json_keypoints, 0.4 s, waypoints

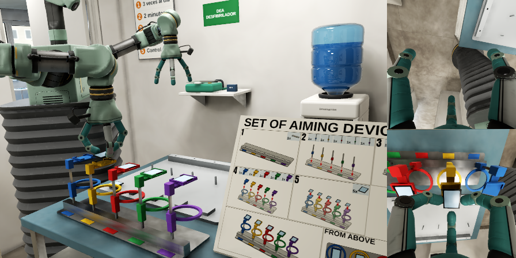R 261 -489 164, -4 5 -100, -34 94 7, 34, tips 0 -26 133, 23 14 133, -19 11 131. L 449 64 307, 0 0 -100, 0 -100 0, 142, tips 0 82 147, 71 -41 147, -71 -41 147. Base. Camera 455 -1375 407, 4 98 -21, 100 -6 -6
{"right": {"points": [266.6, -495.4, 283.6, 270.5, -514.0, 162.1, 252.1, -463.8, 165.7], "thumb": [0.0, -26.0, 133.0], "index": [22.7, 13.8, 132.8], "middle": [-18.8, 11.0, 130.5]}, "left": {"points": [448.9, 63.7, 426.9, 448.8, -17.1, 306.8, 448.6, 145.0, 307.0], "thumb": [0.0, 82.0, 146.6], "index": [71.1, -41.0, 146.5], "middle": [-71.1, -41.0, 146.5]}, "base": [0.0, 0.0, 0.000]}

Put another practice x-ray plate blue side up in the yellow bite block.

{"right": {"points": [267.5, -504.0, 272.3, 268.0, -507.2, 150.8, 254.3, -471.4, 155.9], "thumb": [0.0, -23.0, 131.5], "index": [19.9, 9.4, 130.7], "middle": [-19.5, 11.5, 130.5]}, "left": {"points": [448.6, 63.3, 426.9, 448.5, -17.4, 306.7, 448.4, 144.7, 307.1]}}
